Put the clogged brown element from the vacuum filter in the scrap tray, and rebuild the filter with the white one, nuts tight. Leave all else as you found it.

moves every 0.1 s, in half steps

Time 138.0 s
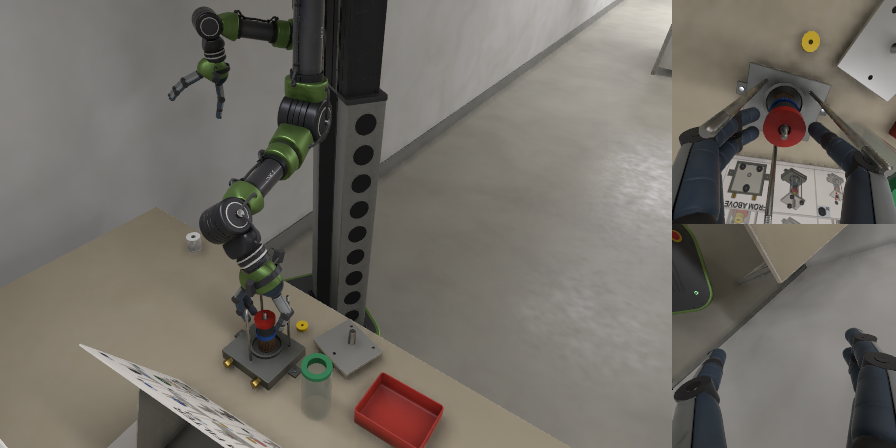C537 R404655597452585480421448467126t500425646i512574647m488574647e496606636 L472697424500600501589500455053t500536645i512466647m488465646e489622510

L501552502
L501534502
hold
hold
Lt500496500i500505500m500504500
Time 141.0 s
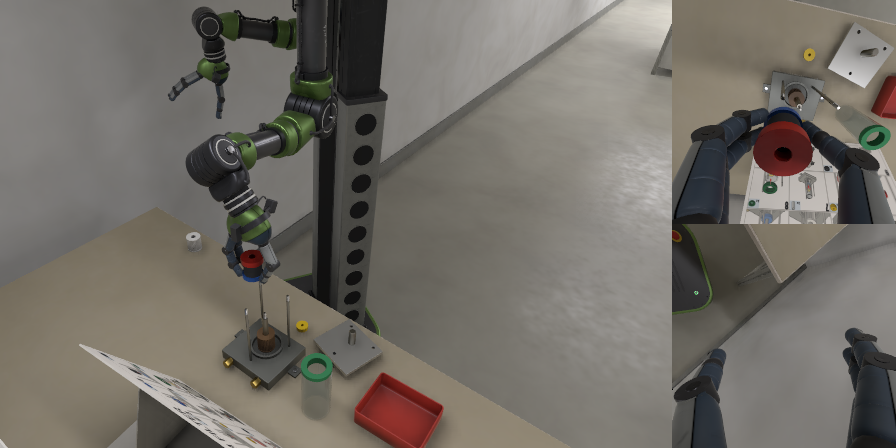C537 R404655597452585480421448467126t500425646i512574647m488574647e496606636 L465668433500600500583500444033t500526645i512475647m488476646e492622517

L421492610500544500500
L419498611502544501500
L418500613502546501500
L416500613501546502500
L416502613501546502500
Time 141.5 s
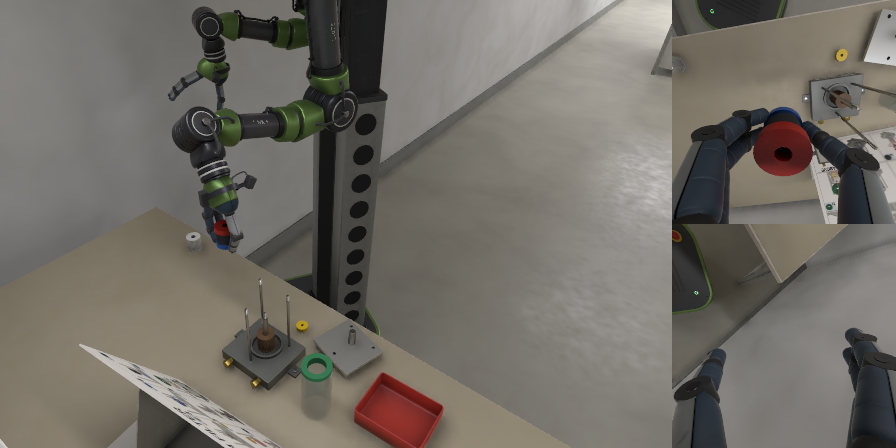C537 R404655597452585480421448467126t500425646i512574647m488574647e496606636 L448668456501600499561499421033t500526645i512476647m488476646e503621524

L416502613501544502500
L416502613502544501500
L416500613502544501500i500513496
L416500613504546501500
L414500614503546503500
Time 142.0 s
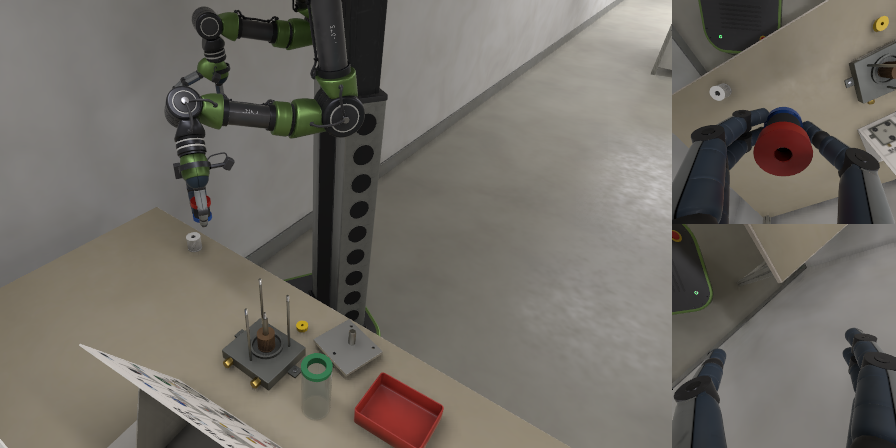C537 R404655597452585480421448467126t500425646i512574647m488574647e496606636 L430668479501600499533499406033t500526645i512476647m488476646e507621519

L414500614503546503500
L416502615502544501500
L416502613502544501500
L416502613502544501500
L420510608502544501500
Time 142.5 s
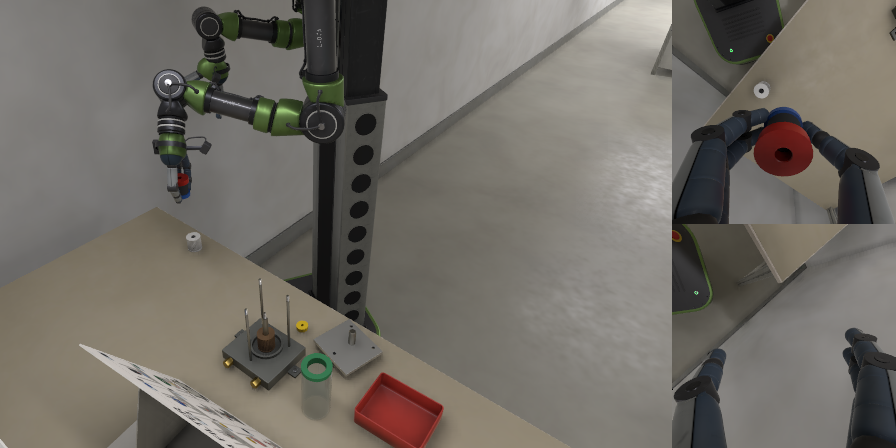C537 R404655597452585480421448467126t500425646i512574647m488574647e496606636 L413668502500600499501499400033t500526645i512476647m488476646e499622513

L435540585502534501500
L455576560502524501500
L476604531
L490616514
L499604504
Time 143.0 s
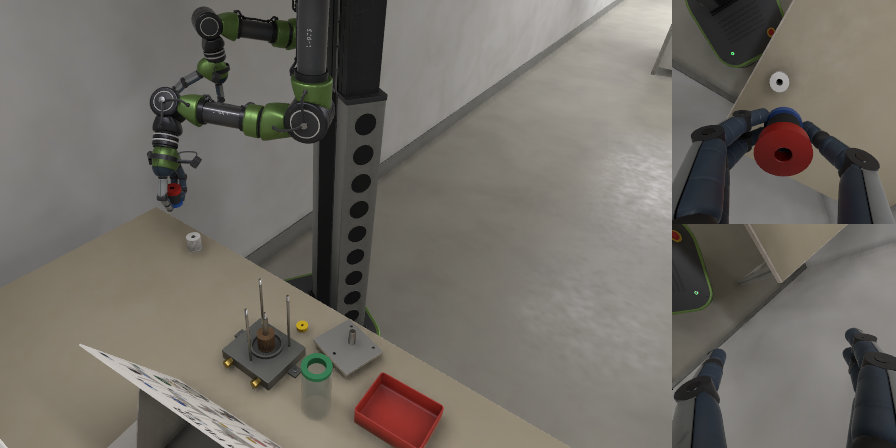C537 R404655597452585480421448467126t500425646i512574647m488574647e496606636 L405685511501600499488499401033t500526645i512476647m488476646e491622513

L502582501
L502548501
L500524500
hold
hold
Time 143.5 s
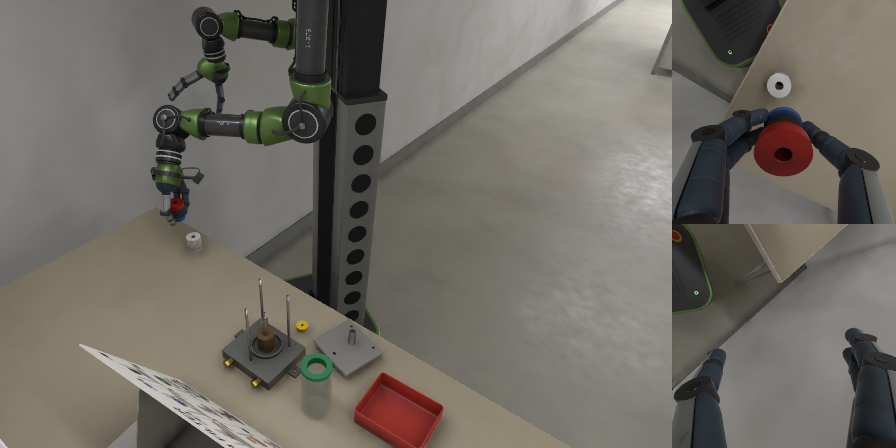C537 R404655597452585480421448467126t500425646i512574647m488574647e496606636 L405694511500600500488500401033t500526645i512476647m488476646e490622513

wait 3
L516520503
L530540505
L542558506
L542562506
L534556506
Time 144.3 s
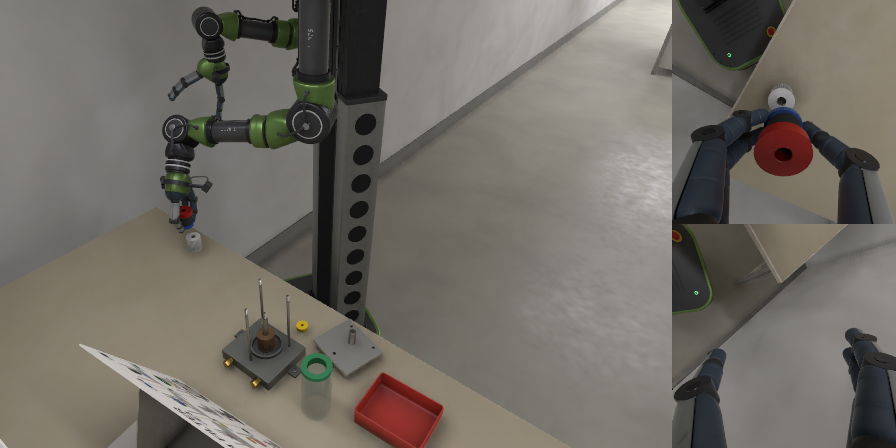C537 R404655597452585480421448467126t500425646i512574647m488574647e496606636 L410702512500600500488500401033t500526645i512476647m488476646e493622513

L522546504
L512536502
L504530501
L500518500
L500510500
